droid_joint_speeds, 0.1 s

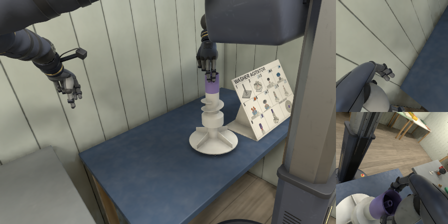R joints 81 54 -113 121 108 -49 -72, 309 -136 323, -1 0 -100, -55 83 0, 52, tips 16 12 124, 24 79 126, 7 80 126, -10 43 56, -22 42 51. L joints 62 66 -82 93 79 -36 -3, 558 330 323, 0 0 -100, -87 50 0, 68, tips 15 -5 124, 24 -88 125, 6 -88 125, -10 -40 66, -21 -39 60. Torso joints 901. Base. Camera -217 512 587, 71 -55 -44, -65 -75 -11

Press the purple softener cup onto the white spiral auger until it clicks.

[0.00, 0.00, 0.00, 0.00, 0.00, 0.00, 0.01, 0.40, 0.002, -0.022, 0.000, 0.001, 0.018, 0.000, 0.000, 0.018, 0.001, 0.000, 0.000, 0.000, 0.000, 0.000, 0.000, 0.00, 0.00, 0.00, 0.00, 0.01, 0.00, -0.01, 0.29, 0.000, 0.000, 0.000, 0.000, 0.000, 0.000, 0.000, 0.000, 0.000, 0.000, 0.000, 0.000, 0.000, 0.000, 0.000, -0.001, 0.000, 0.000, 0.00]
